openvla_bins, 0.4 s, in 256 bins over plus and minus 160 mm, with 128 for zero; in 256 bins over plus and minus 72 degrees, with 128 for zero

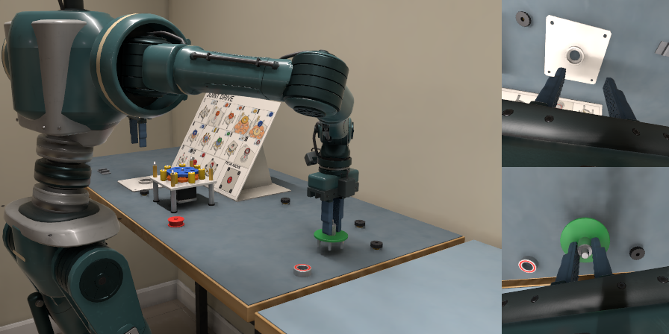R 171 127 1147, 0 97 24, 75 -15 64, 19. L -343 -79 1657, 0 97 24, -55 -21 81, 56. Base. Camera 455, 0 -97 -24

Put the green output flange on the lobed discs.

107 87 134 128 132 129 26 128 128 128 128 128 128 129 128 128 128
